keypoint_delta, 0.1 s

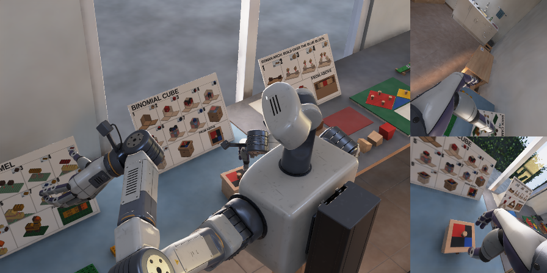R 159 1305 1454, -2 100 3, -6 -3 100, 54, tips 15 12 124, 24 82 126, 6 81 126, -10 40 66, -21 39 59. L -327 870 926, -77 34 54, 43 -35 83, 96, tips 15 12 123, 21 -106 124, 4 -106 125, -13 -107 122, -28 -104 102. Base. Camera 2225, 1 63 78, 100 -1 0

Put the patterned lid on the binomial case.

R504484494502501495501501504t500499500i500500500m500500500r500500500l500500500 L500500500 B500500500
